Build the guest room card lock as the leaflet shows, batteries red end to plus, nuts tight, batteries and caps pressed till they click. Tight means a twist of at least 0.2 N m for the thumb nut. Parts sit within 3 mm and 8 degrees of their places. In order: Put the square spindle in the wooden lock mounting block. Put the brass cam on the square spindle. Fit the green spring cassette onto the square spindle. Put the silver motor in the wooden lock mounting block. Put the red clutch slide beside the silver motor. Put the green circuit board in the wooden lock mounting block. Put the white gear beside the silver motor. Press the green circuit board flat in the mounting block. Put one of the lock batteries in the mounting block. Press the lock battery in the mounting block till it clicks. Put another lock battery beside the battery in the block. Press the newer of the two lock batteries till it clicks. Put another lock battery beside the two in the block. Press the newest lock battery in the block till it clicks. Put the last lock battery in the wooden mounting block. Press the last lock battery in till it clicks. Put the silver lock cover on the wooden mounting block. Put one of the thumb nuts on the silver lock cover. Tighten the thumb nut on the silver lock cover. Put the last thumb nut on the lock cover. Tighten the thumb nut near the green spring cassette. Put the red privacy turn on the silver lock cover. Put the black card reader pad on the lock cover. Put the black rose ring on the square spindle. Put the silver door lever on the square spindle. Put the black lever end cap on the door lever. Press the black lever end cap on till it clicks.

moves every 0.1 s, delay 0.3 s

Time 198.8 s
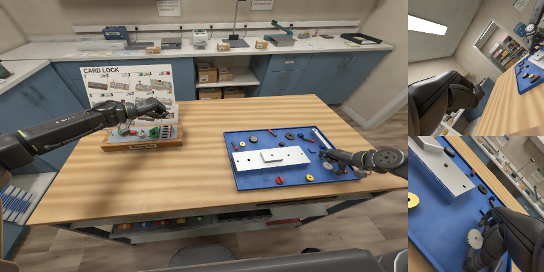C549 R630636325500600500474500597030t513510591i513569591m505537562r492534556l482533550e628557239 L462596362559573534433568470000t529446585i517465554m504466554r492468549l481468546e388563278 E495548

R500498499
R501497498
hold
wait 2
R500501499
hold
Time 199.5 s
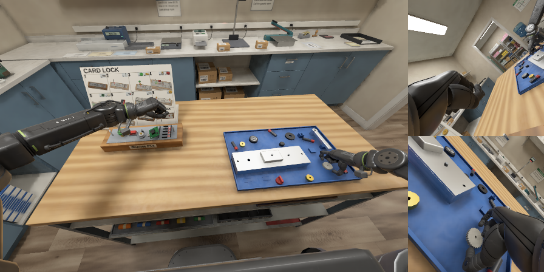C549 R630636325500600500474500597030t513510591i513569591m505537562r492534556l482533550e629557239 L462596362559573534433568470000t529446585i517465554m504466554r492468549l481468546e388563278 E495548

hold
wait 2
Rt500505499i500495500
hold
Rt501505500i501495501
Rt501503500i501495500
